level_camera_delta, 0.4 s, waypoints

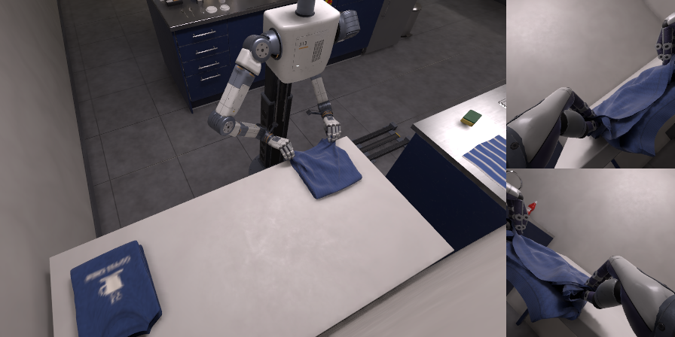R 205 1135 907, 58 65 -50, 49 -76 -42, 2, tips 15 35 126, 21 50 126, 3 52 126, -12 47 122, -28 50 110. L 423 1135 1015, 7 65 -76, -7 76 64, 0, tips 14 -39 125, 20 -52 126, 4 -50 125, -13 -47 122, -28 -49 109. Base. Camera 1183, 0 81 59, 100 0 0

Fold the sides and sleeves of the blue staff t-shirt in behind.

R502499498500500500512t500499498i500514501m501508499r500512500l500511500 L501497497499500499513t501504498i501490499m500491500r500489500l500489500 B500500500
